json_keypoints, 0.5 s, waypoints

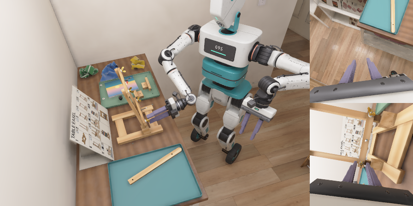R 661 -99 125, 86 -47 -22, -21 8 -97, 35. L 490 381 208, 26 -1 -97, -4 -100 0, 42. Base. Camera 1194 553 1042, -48 -54 -69, -69 72 -9
{"right": {"points": [558.4, -43.0, 151.6, 666.9, -101.3, 151.9, 655.2, -97.0, 98.0]}, "left": {"points": [458.9, 381.6, 324.2, 488.7, 349.7, 208.2, 491.3, 411.5, 208.4]}, "base": [0.0, 0.0, 0.000]}

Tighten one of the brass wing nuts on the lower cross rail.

{"right": {"points": [559.3, -42.9, 152.3, 666.5, -101.2, 147.1, 656.8, -97.5, 103.0]}, "left": {"points": [459.2, 381.2, 323.3, 489.0, 349.4, 207.4, 491.6, 411.2, 207.5]}, "base": [0.1, 0.0, 0.000]}
